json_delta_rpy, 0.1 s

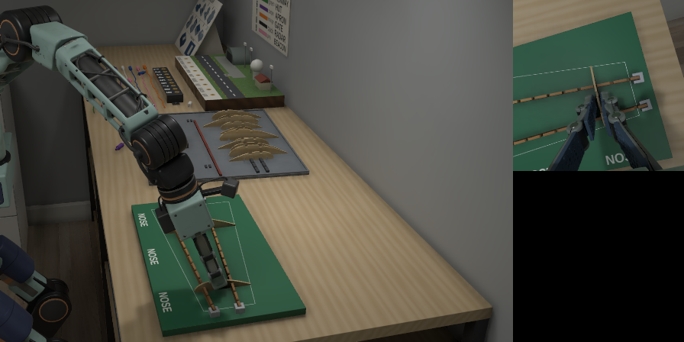R 470 -532 898, 33 1 -94, 1 -100 -1, 11. Base. Camera 250 -1455 1537, 27 87 -42, 96 -28 3

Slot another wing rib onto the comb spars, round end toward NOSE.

{"arm": {"position": {"x": 2.1, "y": 5.4, "z": 9.6}}}
